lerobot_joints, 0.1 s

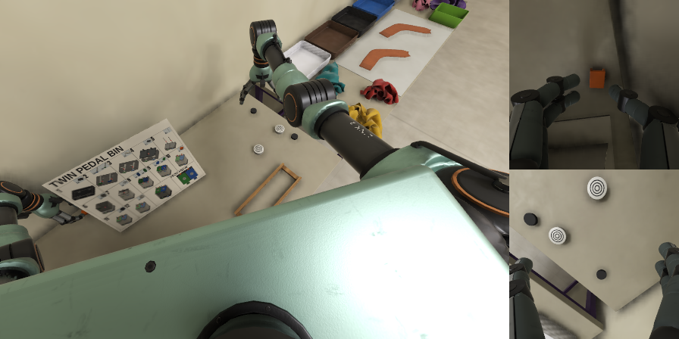R joints 65 -3 29 1 -101 -76, 664 -200 219, -12 3 -99, 20 98 1, 126, tips 0 -84 140, 12 82 142, -12 83 141. L joints 27 45 37 41 -76 157, 445 654 52, 2 0 -100, 98 21 2, 35, tips 0 27 145, 12 -25 147, -12 -25 147. Torso joints 783. Base. Camera 113 -15 762, 40 -12 -91, -27 -96 0
{"right_j1.pos": 64.6, "right_j2.pos": -2.7, "right_j3.pos": 29.3, "right_j4.pos": 1.1, "right_j5.pos": -100.6, "right_j6.pos": -76.1, "right_grip.pos": 100, "right_thumb_x.pos": 0.0, "right_thumb_y.pos": -83.8, "right_thumb_z.pos": 140.5, "right_index_x.pos": 11.5, "right_index_y.pos": 82.3, "right_index_z.pos": 141.7, "right_middle_x.pos": -11.5, "right_middle_y.pos": 82.7, "right_middle_z.pos": 141.3, "left_j1.pos": 27.1, "left_j2.pos": 44.6, "left_j3.pos": 37.3, "left_j4.pos": 40.7, "left_j5.pos": -75.6, "left_j6.pos": 157.1, "left_grip.pos": 28, "left_thumb_x.pos": 0.0, "left_thumb_y.pos": 26.7, "left_thumb_z.pos": 145.2, "left_index_x.pos": 11.5, "left_index_y.pos": -25.1, "left_index_z.pos": 146.7, "left_middle_x.pos": -11.5, "left_middle_y.pos": -25.2, "left_middle_z.pos": 146.7, "t1.pos": 782.9, "forward.pos": 0.0, "left.pos": 0.0, "turn_left.pos": 0.0}

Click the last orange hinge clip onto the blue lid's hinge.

{"right_j1.pos": 64.1, "right_j2.pos": -2.7, "right_j3.pos": 30.2, "right_j4.pos": 1.1, "right_j5.pos": -101.0, "right_j6.pos": -76.2, "right_grip.pos": 100, "right_thumb_x.pos": 0.0, "right_thumb_y.pos": -83.7, "right_thumb_z.pos": 140.6, "right_index_x.pos": 11.5, "right_index_y.pos": 82.8, "right_index_z.pos": 141.3, "right_middle_x.pos": -11.5, "right_middle_y.pos": 82.8, "right_middle_z.pos": 141.2, "left_j1.pos": 26.8, "left_j2.pos": 44.7, "left_j3.pos": 37.8, "left_j4.pos": 40.8, "left_j5.pos": -75.8, "left_j6.pos": 157.3, "left_grip.pos": 28, "left_thumb_x.pos": 0.0, "left_thumb_y.pos": 26.1, "left_thumb_z.pos": 145.3, "left_index_x.pos": 11.5, "left_index_y.pos": -25.4, "left_index_z.pos": 146.8, "left_middle_x.pos": -11.5, "left_middle_y.pos": -25.5, "left_middle_z.pos": 146.8, "t1.pos": 780.3, "forward.pos": 0.1, "left.pos": 0.0, "turn_left.pos": 0.0}
